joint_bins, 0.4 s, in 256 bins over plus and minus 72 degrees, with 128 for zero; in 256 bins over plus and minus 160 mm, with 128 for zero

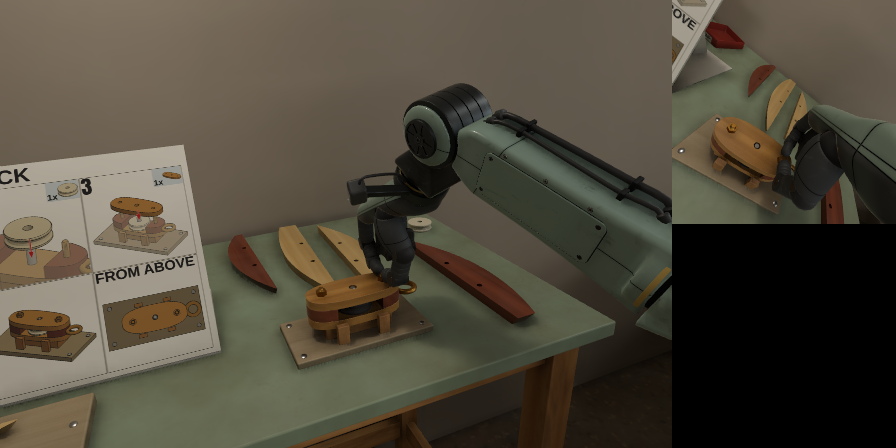R joints 30 14 99 -12 -78 19, 574 -316 71, 0 0 -100, 64 -77 0, 0, tips 22 41 128, 26 67 130, 8 52 86, -13 48 76. Torso joints 726. Base. Camera 416 231 378, 36 -86 -36, -93 -36 -6

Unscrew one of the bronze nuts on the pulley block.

141 131 124 167 129 69 0 129 129 129 128 126 127 128 128 124 128 129 126 128 128 128 128
